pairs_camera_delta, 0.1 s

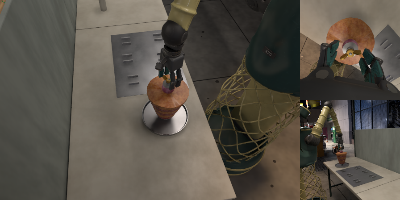R 81 -89 870, 0 58 82, -51 -70 50, 69. Base. Camera 966, 0 -58 -82

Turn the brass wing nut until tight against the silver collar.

position x=-1 y=+0 z=+0 rotation rx=-0.1 ry=-15.5 rz=-22.0
